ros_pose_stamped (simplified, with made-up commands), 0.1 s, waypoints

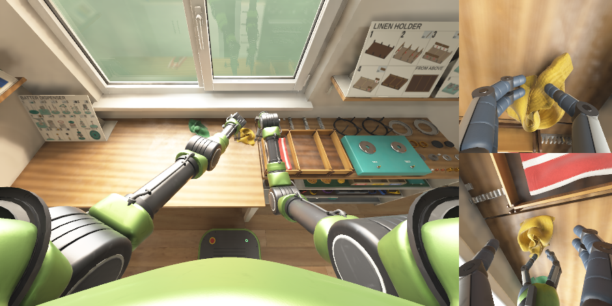R 716 -178 919, 24 7 -97, -96 14 -23, 120, tips 0 -69 146, 12 68 147, -12 68 147. L 747 -49 829, 7 -6 -100, 99 9 6, 29, tips 0 23 145, 12 -24 146, -12 -24 146. Base. Head 0 58. Camera 105 -1 1640, 53 0 -85, 0 -100 0
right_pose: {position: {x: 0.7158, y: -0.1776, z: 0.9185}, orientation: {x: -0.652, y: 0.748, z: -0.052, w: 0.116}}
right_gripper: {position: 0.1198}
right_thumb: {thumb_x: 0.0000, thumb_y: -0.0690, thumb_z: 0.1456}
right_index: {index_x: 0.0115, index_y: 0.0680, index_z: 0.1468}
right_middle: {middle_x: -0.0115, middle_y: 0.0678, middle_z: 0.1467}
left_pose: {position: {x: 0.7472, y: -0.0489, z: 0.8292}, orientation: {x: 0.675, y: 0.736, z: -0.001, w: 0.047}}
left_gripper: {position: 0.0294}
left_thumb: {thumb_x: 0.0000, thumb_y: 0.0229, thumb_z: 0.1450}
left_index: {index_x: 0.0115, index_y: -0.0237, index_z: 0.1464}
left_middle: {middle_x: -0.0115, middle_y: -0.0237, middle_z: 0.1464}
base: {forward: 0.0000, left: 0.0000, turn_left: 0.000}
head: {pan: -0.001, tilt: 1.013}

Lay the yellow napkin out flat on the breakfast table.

right_pose: {position: {x: 0.7164, y: -0.1773, z: 0.9178}, orientation: {x: -0.652, y: 0.748, z: -0.052, w: 0.116}}
right_gripper: {position: 0.1193}
right_thumb: {thumb_x: 0.0000, thumb_y: -0.0687, thumb_z: 0.1455}
right_index: {index_x: 0.0115, index_y: 0.0682, index_z: 0.1468}
right_middle: {middle_x: -0.0115, middle_y: 0.0675, middle_z: 0.1465}
left_pose: {position: {x: 0.7471, y: -0.0494, z: 0.8290}, orientation: {x: 0.672, y: 0.739, z: 0.003, w: 0.049}}
left_gripper: {position: 0.0191}
left_thumb: {thumb_x: 0.0000, thumb_y: 0.0209, thumb_z: 0.1450}
left_index: {index_x: 0.0115, index_y: -0.0217, index_z: 0.1464}
left_middle: {middle_x: -0.0115, middle_y: -0.0217, middle_z: 0.1464}
base: {forward: 0.0001, left: 0.0001, turn_left: 0.000}
head: {pan: 0.002, tilt: 1.013}
